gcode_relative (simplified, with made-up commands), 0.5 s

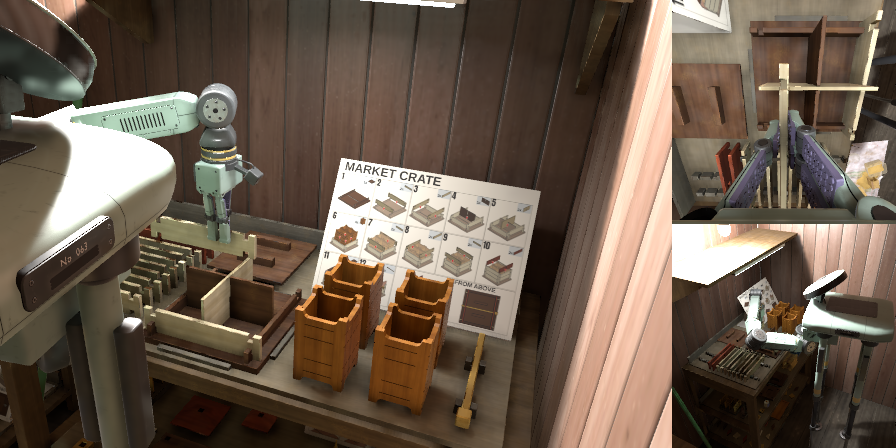R 579 -84 178, 1 -1 -100, -99 15 -1, 8. Base. Camera -379 -470 663, 90 15 -41, 19 -98 6

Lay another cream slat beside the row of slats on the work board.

G91 G1 X-43.5 Y93.8 Z-2.1 A0.0 B0.0 C0.0 S0.4
